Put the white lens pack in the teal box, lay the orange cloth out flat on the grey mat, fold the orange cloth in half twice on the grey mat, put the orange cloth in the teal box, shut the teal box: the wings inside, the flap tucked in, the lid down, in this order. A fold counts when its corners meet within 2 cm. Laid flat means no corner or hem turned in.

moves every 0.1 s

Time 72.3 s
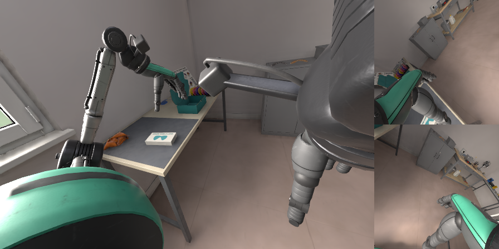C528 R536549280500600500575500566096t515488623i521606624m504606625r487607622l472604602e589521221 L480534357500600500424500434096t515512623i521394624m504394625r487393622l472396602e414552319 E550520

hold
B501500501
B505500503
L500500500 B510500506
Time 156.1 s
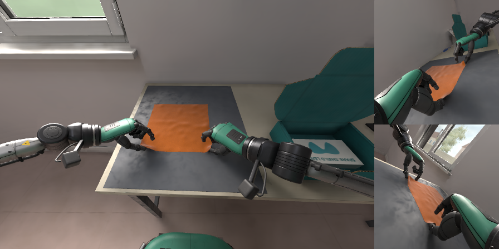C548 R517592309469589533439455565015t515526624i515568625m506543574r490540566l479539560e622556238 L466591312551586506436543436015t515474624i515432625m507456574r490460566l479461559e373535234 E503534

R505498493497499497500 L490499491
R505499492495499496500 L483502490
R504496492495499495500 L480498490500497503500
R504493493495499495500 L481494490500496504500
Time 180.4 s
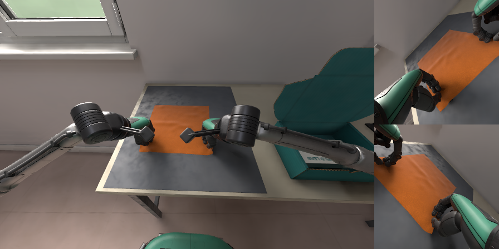C548 R517595312500600496482504598009t516536623i523560624m506560624r491540564l479539558e603559267 L463595314500600497476497403008t516461622i523439624m506437624r490460565l479461559e388570249 E503534

R499492495t500505499i500499501m500497500r500501500l500501500 L499492495500499500500t499506503i501500502
R499491493501503500500t500501500i500501500m500500501r499500500l500500501 L499492494501497500500t500501501i500503501
R500494489502506500500t500499501i500498500m500499500 L500494492501495500500t500495499i500501499
R500497486502507500500r500500501 L499496491502494500500t500499500i500501500
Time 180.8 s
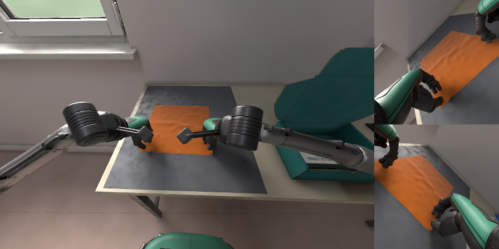C548 R517592309500600498488502599010t515536624i524562625m506560625r490540566l478539559e603559267 L463592312500600498480498402012t515466624i523439625m506439625r490460566l479461560e387570248 E503534

R500499485502506500500 L499498491502495500500t500501500
R500500491t500499500 L499499495
R500500497 L500500498
hold
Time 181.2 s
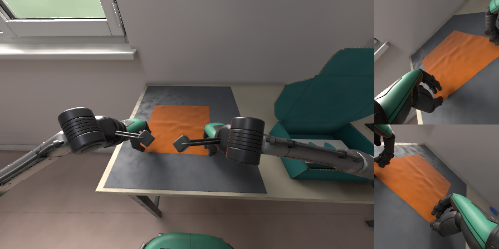C548 R517592305500600500493500600012t515533624i524561625m506560625r490540566l478539560e602560267 L463591309500600500484500401013t515467624i524439626m506439625r490460566l479461560e387569247 E503534

hold
Lt500496500i498494499m498493500
Li498494500
Lt500497500i498493500m499493500
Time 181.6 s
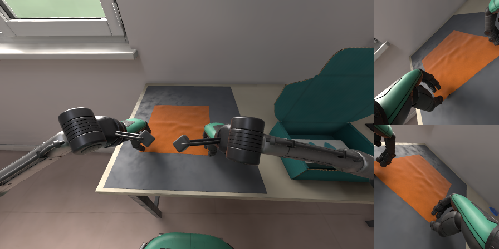C548 R517592305500600500493500600012t515533624i524561625m506560625r490540566l478539560e602560267 L463591309500600500484500401015t515464624i522434625m504433625r490460566l479461560e387569247 E503534

Li498491501m500492501
Li499491501m500492501
Li499491500m500491500
Li500492500m499492500
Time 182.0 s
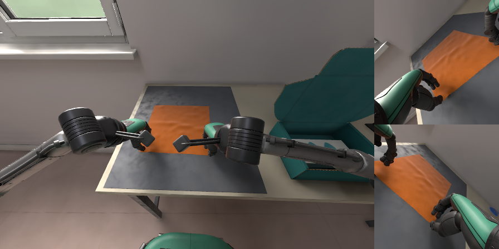C548 R517592305500600500493500600012t515533624i524561625m506560625r490540566l478539560e602560267 L463591309500600500484500401025t515464624i520424626m505424625r490460566l479461560e387569247 E503534

Li500492500m500492500
Li501491499m500491500
Lm500493500
hold
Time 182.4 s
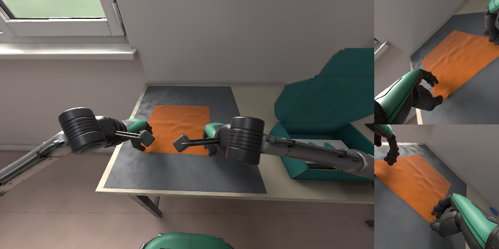C548 R517592305500600500493500600012t515533624i524561625m506560625r490540566l478539560e602560267 L463591309500600500484500401034t515464624i521414625m504414625r490460566l479461560e387569247 E503534

Li500498500
Rt500503500i498506500m498507500
Rm498506499
Ri498507500m498507500
Ri498509501m499508501
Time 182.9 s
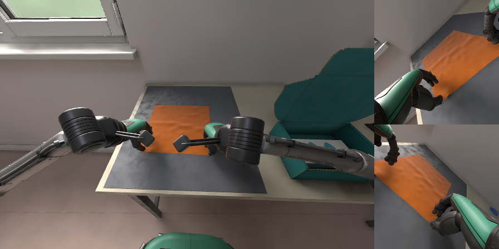C548 R517592305500600500493500600015t515536624i522566625m504566624r490540566l478539560e602560267 L463591309500600500484500401035t515464624i521413625m504413625r490460566l479461560e387569247 E503534

Ri499509501m500509501
Ri499509500m500509501
Ri500508500m500508500
Ri500508499m500509500
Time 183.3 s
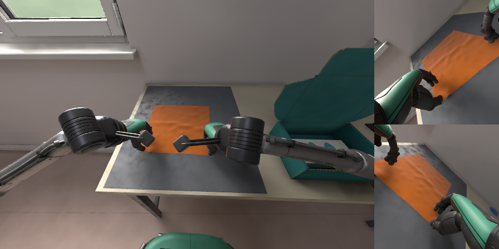C548 R517592305500600500493500600026t515536624i521577626m504577626r490540566l478539560e602560267 L463591309500600500484500401035t515464624i521413625m504413625r490460566l479461560e387569247 E503534

Ri500509500m500508500
Ri500507499m500507500
hold
hold
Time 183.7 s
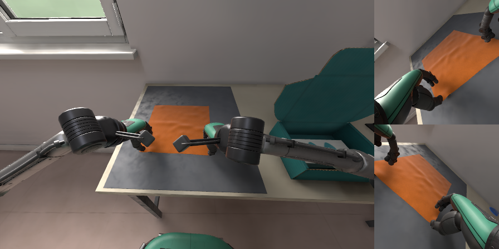C548 R517592305500600500493500600035t515536624i521586625m504586626r490540566l478539560e602560267 L463591309500600500484500401035t515464624i521413625m504413625r490460566l479461560e387569247 E503534

R500500500 L500500500
R500503502501501500500 L500503501500499500500
R500507504 L501507503501499500500
R499508504 L501508504502499500500
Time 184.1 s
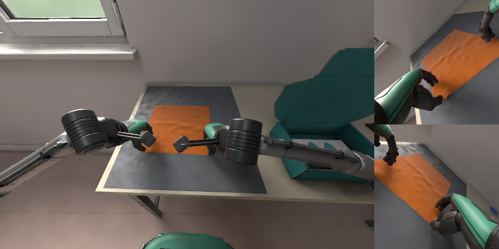C548 R517593306500600501494499600035t515536624i521587625m504586626r490540566l478539560e602560267 L463593310500600500485500401035t515464624i521413625m504413625r490460566l479461560e387570247 E503534

R499507504501500500500 L500507504
R500506503 L500506502
R501505501 L500504500
Rt501503500 Lt501497499
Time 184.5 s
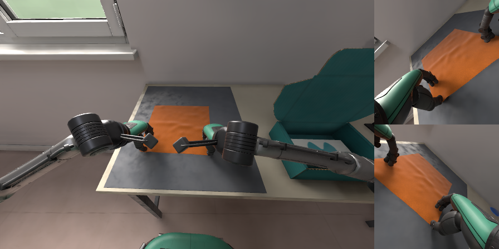C547 R517595308500600502494498600036t515535624i521587625m504586626r490540566l478539560e602561267 L463595312500600502486502401035t515463624i521413625m504413625r490460566l479461560e387571247 E503534

R501504501t501506498 Lt501495498
R501503501t502507498 L500503501
Rt501506498 Lt502494498
R500502502t501506498 L500502501
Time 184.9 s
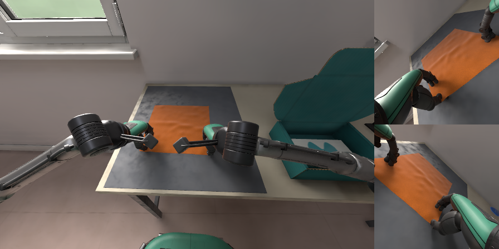C548 R517595307500600501494498600034t515538624i521587625m504586625r490540566l478539560e602561267 L463595311500600502486502401030t516458622i521413625m504414625r490460566l479461560e387571247 E503534

Rt501506498 Lt500502501
Rt500501500 L500502500t499505502
Rt500496501
Rt499495502
hold
Lt499505502
Lt499506501
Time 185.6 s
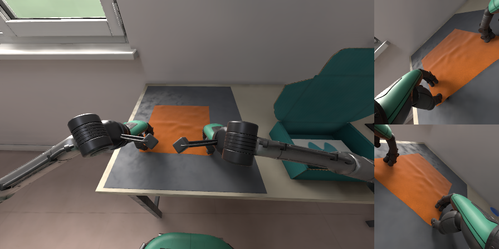C548 R517595308500600502494498600031t516540623i521587625m504585625r490540566l478539560e602561267 L463595311500600502486502401030t516459623i521413625m504415625r490460566l479461560e387571247 E503534

Lt498508501i500507500m500507500
Lt498509501i501508501m499506502
Lt499506501i502510500m499509500
Lt500502501i502509500m499510499
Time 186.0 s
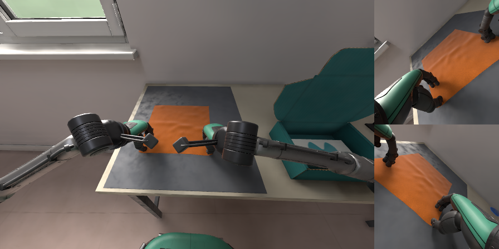C548 R517595308500600502494498600031t516540623i521587625m504585625r490540566l478539560e602561267 L463595312500600502486502401030t515465623i523422626m503418626r490460566l479461560e387571247 E503534

Lt501499501i501510500m500511499
Lt501499501i500509500m500509499
Li499509499m501509499
Li499510498m500509498
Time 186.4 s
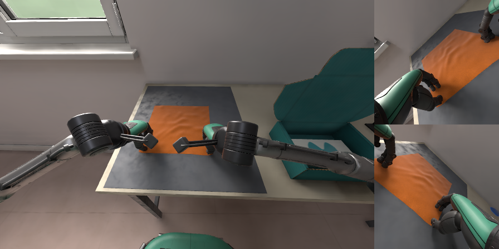C548 R517595308500600502494498600031t516540623i521587625m504585625r490540566l478539560e602561267 L463595311500600502486502401016t515463624i523433625m504431624r490460566l479461560e387571247 E503534

Li499510498m500509498
Li499508498m500508498
Li499508498m501508498
Li499508498m501508498
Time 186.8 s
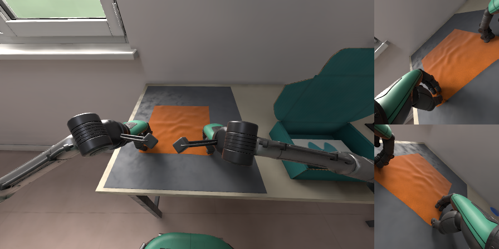C548 R517595308500600502494498600031t516540623i521587625m504585625r490540566l478539560e602561267 L463595311500600502486502401005t515463624i521443623m504442622r490460566l479461560e387571247 E503534

Li499507499m501508498
R500499501t499480501i503489500m502489500 Li499507498m500508497
R500495501t499465500i503494500m503493500 Li499508497m500508497
R501491502t500460498i502499500m502498500
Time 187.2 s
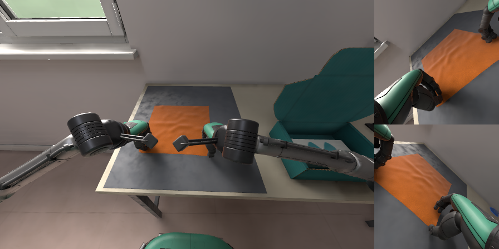C548 R517593308500600502494498600047t515517625i523580625m506578625r490540566l478539560e602561267 L463595311500600502486502401000t515463624i520451621m504452619r490460566l479461560e387571247 E503534

R500493505t500482499m501505500
R498498509t500498500i500503500m500505500 Li500503499
R497500514t500507501
R498500515
